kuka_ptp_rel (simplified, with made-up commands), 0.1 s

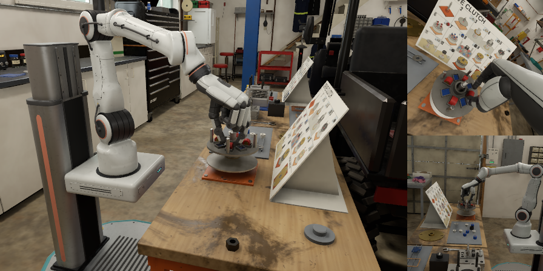R joints 26 -15 118 10 50 -50, 521 -140 123, 4 0 -100, 100 -3 4, 14, tips 21 42 177, 21 91 179, 10 64 89, -15 61 80, -31 60 72. Torso joints 317. Base. Camera 647 -954 419, -23 91 -33, 97 25 1

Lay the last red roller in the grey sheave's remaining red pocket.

PTP_REL {A1 -0.02, A2 -0.18, A3 -1.46, A4 -1.16, A5 1.81, A6 0.37}
GRIP(11.7)
SET_thumb({thumb_x -0.4, thumb_y 1.6, thumb_z -0.1})
SET_index({index_x -0.2, index_y -0.9, index_z 0.2})
SET_middle({middle_x 0.0, middle_y -1.0, middle_z 5.0})
SET_ring({ring_x 0.5, ring_y -1.6, ring_z 4.0})
SET_little({little_x 0.4, little_y -1.5, little_z 4.0})
